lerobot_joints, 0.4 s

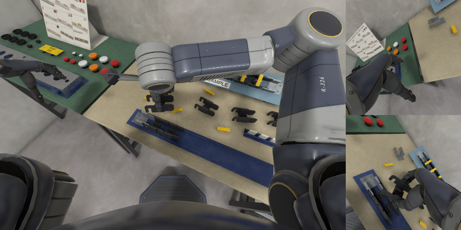R joints 6 105 -85 106 74 -95 98, 391 50 1011, -8 0 -100, 100 2 -8, 51, tips 15 14 124, 23 79 126, 6 79 125, -10 43 56, -22 41 51. L joints 85 72 -53 97 79 -91 -8, 434 439 1031, 0 0 -100, -98 18 0, 96, tips 15 12 123, 21 -106 124, 4 -106 125, -13 -107 122, -28 -104 102. Torso joints 534. Base. Head 0 58. Camera 102 2 1380, 53 0 -85, 0 -100 0
{"right_j1.pos": 6.2, "right_j2.pos": 105.2, "right_j3.pos": -85.3, "right_j4.pos": 105.9, "right_j5.pos": 73.9, "right_j6.pos": -94.8, "right_j7.pos": 97.5, "right_grip.pos": 53, "right_thumb_x.pos": 15.0, "right_thumb_y.pos": 13.7, "right_thumb_z.pos": 124.4, "right_index_x.pos": 23.5, "right_index_y.pos": 79.3, "right_index_z.pos": 125.8, "right_middle_x.pos": 6.1, "right_middle_y.pos": 79.4, "right_middle_z.pos": 125.3, "right_ring_x.pos": -9.7, "right_ring_y.pos": 42.8, "right_ring_z.pos": 56.1, "right_little_x.pos": -21.7, "right_little_y.pos": 41.5, "right_little_z.pos": 51.2, "left_j1.pos": 85.1, "left_j2.pos": 72.4, "left_j3.pos": -52.7, "left_j4.pos": 97.2, "left_j5.pos": 78.9, "left_j6.pos": -91.0, "left_j7.pos": -7.9, "left_grip.pos": 100, "left_thumb_x.pos": 15.1, "left_thumb_y.pos": 12.0, "left_thumb_z.pos": 123.1, "left_index_x.pos": 21.1, "left_index_y.pos": -105.7, "left_index_z.pos": 124.2, "left_middle_x.pos": 4.0, "left_middle_y.pos": -106.2, "left_middle_z.pos": 125.3, "left_ring_x.pos": -12.5, "left_ring_y.pos": -106.9, "left_ring_z.pos": 121.5, "left_little_x.pos": -28.1, "left_little_y.pos": -104.4, "left_little_z.pos": 102.2, "t1.pos": 533.9, "forward.pos": 0.0, "left.pos": 0.0, "turn_left.pos": 0.0, "pan.pos": 0.1, "tilt.pos": 58.0}

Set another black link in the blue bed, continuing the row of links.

{"right_j1.pos": -2.2, "right_j2.pos": 100.7, "right_j3.pos": -95.2, "right_j4.pos": 102.3, "right_j5.pos": 68.0, "right_j6.pos": -90.3, "right_j7.pos": 105.2, "right_grip.pos": 37, "right_thumb_x.pos": 16.2, "right_thumb_y.pos": 34.9, "right_thumb_z.pos": 121.4, "right_index_x.pos": 22.6, "right_index_y.pos": 68.0, "right_index_z.pos": 124.5, "right_middle_x.pos": 6.4, "right_middle_y.pos": 69.1, "right_middle_z.pos": 123.2, "right_ring_x.pos": -9.8, "right_ring_y.pos": 43.2, "right_ring_z.pos": 56.0, "right_little_x.pos": -21.4, "right_little_y.pos": 41.5, "right_little_z.pos": 51.2, "left_j1.pos": 85.0, "left_j2.pos": 72.4, "left_j3.pos": -52.6, "left_j4.pos": 97.3, "left_j5.pos": 79.0, "left_j6.pos": -91.0, "left_j7.pos": -7.7, "left_grip.pos": 100, "left_thumb_x.pos": 15.1, "left_thumb_y.pos": 12.0, "left_thumb_z.pos": 123.1, "left_index_x.pos": 21.1, "left_index_y.pos": -105.7, "left_index_z.pos": 124.2, "left_middle_x.pos": 4.0, "left_middle_y.pos": -106.2, "left_middle_z.pos": 125.3, "left_ring_x.pos": -12.5, "left_ring_y.pos": -106.9, "left_ring_z.pos": 121.5, "left_little_x.pos": -28.1, "left_little_y.pos": -104.4, "left_little_z.pos": 102.2, "t1.pos": 533.4, "forward.pos": -0.1, "left.pos": 0.0, "turn_left.pos": 0.0, "pan.pos": -0.1, "tilt.pos": 57.9}
